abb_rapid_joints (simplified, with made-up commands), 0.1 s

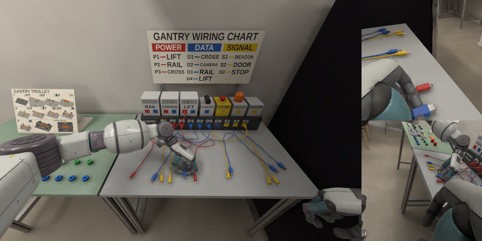R joints 88 114 -85 134 127 -55 -54, 304 -409 146, -23 13 -96, 50 87 0, 12, tips 24 36 133, 26 81 136, 8 54 93. L joints 92 34 -91 94 117 -63 -38, 550 -21 -2, -47 3 -88, 7 100 0, 3, tips 25 -40 131, 27 -73 134, 9 -54 90. Torso joints 479. Base. Head 0 37. Camera 203 0 606, 80 0 -60, 0 -100 0
T_ROB_R: MoveAbsJ [88.3,114.1,-84.9,133.5,126.8,-55.2,-54.3], v10, fine, tool0;
T_ROB_R: g_MoveTo 11.6;
T_ROB_R: Set_thumb [24.2,35.7,133.3];
T_ROB_R: Set_index [26.0,81.0,135.5];
T_ROB_R: Set_middle [8.3,54.5,92.9];
T_ROB_L: MoveAbsJ [92.1,34.2,-91.4,94.1,116.9,-63.3,-38.2], v10, fine, tool0;
T_ROB_L: g_MoveTo 3.0;
T_ROB_L: Set_thumb [24.7,-40.2,131.5];
T_ROB_L: Set_index [27.0,-73.4,134.3];
T_ROB_L: Set_middle [8.8,-54.0,90.3];
Set_torso [478.9];
Set_base [0.0,0.0,0.0];
Set_head [0.0,37.1];

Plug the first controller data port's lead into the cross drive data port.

T_ROB_R: g_MoveTo 11.4;
T_ROB_R: Set_thumb [23.9,35.1,133.3];
T_ROB_R: Set_index [26.0,80.4,135.4];
T_ROB_R: Set_middle [8.0,54.6,92.6];
T_ROB_L: MoveAbsJ [92.0,34.1,-91.4,94.1,116.9,-63.2,-38.2], v10, fine, tool0;
T_ROB_L: g_MoveTo 0.0;
T_ROB_L: Set_thumb [26.7,-57.2,124.5];
T_ROB_L: Set_index [30.0,-57.3,126.3];
T_ROB_L: Set_middle [8.8,-54.0,86.3];
Set_base [0.0,0.2,0.0];
Set_head [-0.2,37.1];
